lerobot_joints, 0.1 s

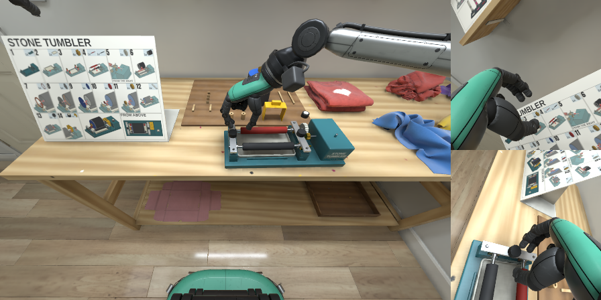R joints 119 45 -97 104 111 -55 -18, 521 -39 108, 0 0 -100, 29 96 0, 34, tips 15 22 124, 24 71 125, 6 71 125, -10 40 66, -21 39 59. L joints 145 76 -94 114 64 -73 49, 574 335 353, 48 9 -87, -86 -15 -49, 38, tips 15 -20 125, 24 -73 125, 6 -73 125, -10 -40 66, -21 -39 59. Torso joints 143. Base. Head 0 34. Camera 200 0 374, 65 0 -76, 0 -100 0
{"right_j1.pos": 118.8, "right_j2.pos": 44.8, "right_j3.pos": -97.2, "right_j4.pos": 103.6, "right_j5.pos": 110.6, "right_j6.pos": -54.7, "right_j7.pos": -18.3, "right_grip.pos": 35, "right_thumb_x.pos": 15.4, "right_thumb_y.pos": 22.3, "right_thumb_z.pos": 124.2, "right_index_x.pos": 23.6, "right_index_y.pos": 70.7, "right_index_z.pos": 125.0, "right_middle_x.pos": 6.1, "right_middle_y.pos": 71.4, "right_middle_z.pos": 125.2, "right_ring_x.pos": -9.9, "right_ring_y.pos": 40.3, "right_ring_z.pos": 66.3, "right_little_x.pos": -21.4, "right_little_y.pos": 38.7, "right_little_z.pos": 59.3, "left_j1.pos": 145.3, "left_j2.pos": 75.6, "left_j3.pos": -94.0, "left_j4.pos": 114.1, "left_j5.pos": 63.7, "left_j6.pos": -73.1, "left_j7.pos": 49.0, "left_grip.pos": 40, "left_thumb_x.pos": 14.8, "left_thumb_y.pos": -20.3, "left_thumb_z.pos": 124.7, "left_index_x.pos": 23.7, "left_index_y.pos": -73.4, "left_index_z.pos": 125.1, "left_middle_x.pos": 6.2, "left_middle_y.pos": -73.3, "left_middle_z.pos": 125.3, "left_ring_x.pos": -9.5, "left_ring_y.pos": -40.2, "left_ring_z.pos": 66.4, "left_little_x.pos": -21.0, "left_little_y.pos": -38.8, "left_little_z.pos": 59.2, "t1.pos": 142.9, "forward.pos": 0.0, "left.pos": 0.0, "turn_left.pos": 0.0, "pan.pos": 0.1, "tilt.pos": 34.4}

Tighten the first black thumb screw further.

{"right_j1.pos": 115.5, "right_j2.pos": 41.4, "right_j3.pos": -95.0, "right_j4.pos": 99.0, "right_j5.pos": 115.5, "right_j6.pos": -57.2, "right_j7.pos": -29.8, "right_grip.pos": 35, "right_thumb_x.pos": 15.3, "right_thumb_y.pos": 22.4, "right_thumb_z.pos": 124.2, "right_index_x.pos": 23.6, "right_index_y.pos": 70.7, "right_index_z.pos": 124.9, "right_middle_x.pos": 6.2, "right_middle_y.pos": 71.0, "right_middle_z.pos": 124.6, "right_ring_x.pos": -10.0, "right_ring_y.pos": 40.4, "right_ring_z.pos": 65.6, "right_little_x.pos": -21.2, "right_little_y.pos": 38.6, "right_little_z.pos": 59.3, "left_j1.pos": 145.3, "left_j2.pos": 75.7, "left_j3.pos": -94.1, "left_j4.pos": 114.2, "left_j5.pos": 63.7, "left_j6.pos": -73.1, "left_j7.pos": 49.0, "left_grip.pos": 39, "left_thumb_x.pos": 14.7, "left_thumb_y.pos": -20.4, "left_thumb_z.pos": 124.7, "left_index_x.pos": 23.7, "left_index_y.pos": -73.4, "left_index_z.pos": 125.1, "left_middle_x.pos": 6.2, "left_middle_y.pos": -73.6, "left_middle_z.pos": 125.3, "left_ring_x.pos": -9.6, "left_ring_y.pos": -40.3, "left_ring_z.pos": 66.4, "left_little_x.pos": -20.8, "left_little_y.pos": -38.8, "left_little_z.pos": 59.2, "t1.pos": 143.2, "forward.pos": -0.1, "left.pos": 0.0, "turn_left.pos": 0.0, "pan.pos": 0.0, "tilt.pos": 34.4}
